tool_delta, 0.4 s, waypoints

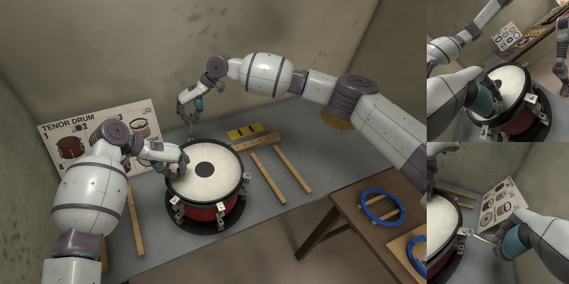R -93 681 729, -1 99 -12, -100 -1 -4, 5, tips 20 45 153, 30 70 155, 6 71 154. L -128 672 456, 16 99 5, -95 17 -25, 5, tips 21 -46 154, 30 -71 155, 6 -72 154. Base. Camera 877, 0 75 66, 100 0 0

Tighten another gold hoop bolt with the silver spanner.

R508498501500500500495t500508498i499495498m500497499 L500502507500500499505t501505501i500500500m500500500 B501500500
